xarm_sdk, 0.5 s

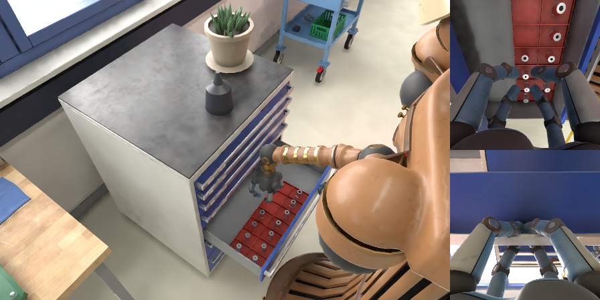R 296 -404 94, 99 -1 -14, 10 70 70, 6, tips 0 -15 176, 10 -3 175, 0 11 174, -11 1 174. L 481 -161 198, -1 1 -100, -71 -71 0, 36, tips 0 29 179, 27 0 178, 0 -27 178, -27 0 178. Camera 129 574 1466, 40 -51 -77, -81 -59 -3
right.set_servo_cartesian([295.8, -403.6, 93.7, 101.3, 44.2, 97.6])
right.set_gripper_position(28)
right.move_thumb(0.0, -15.4, 176.4)
right.move_index(10.5, -2.8, 174.5)
right.move_middle(-0.4, 10.6, 174.4)
right.move_ring(-11.3, 0.5, 173.9)
left.set_servo_cartesian([481.4, -160.9, 197.8, -180.0, 0.5, -44.9])
left.set_gripper_position(156)
left.move_thumb(0.0, 28.6, 178.7)
left.move_index(26.8, 0.1, 178.2)
left.move_middle(0.1, -26.8, 178.4)
left.move_ring(-26.9, 0.4, 178.4)

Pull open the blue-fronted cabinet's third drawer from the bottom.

right.set_servo_cartesian([295.5, -403.6, 94.5, 101.4, 44.3, 97.9])
right.set_gripper_position(0)
right.move_thumb(0.0, -4.7, 170.5)
right.move_index(-1.4, -0.1, 166.7)
right.move_middle(-0.4, -1.5, 166.8)
right.move_ring(0.4, 0.3, 166.8)
left.set_servo_cartesian([484.4, -152.2, 93.0, -180.0, 0.3, -45.0])
left.set_gripper_position(208)
left.move_thumb(0.0, 33.3, 178.7)
left.move_index(33.1, 0.0, 178.9)
left.move_middle(0.1, -33.3, 179.0)
left.move_ring(-33.1, 0.4, 179.0)
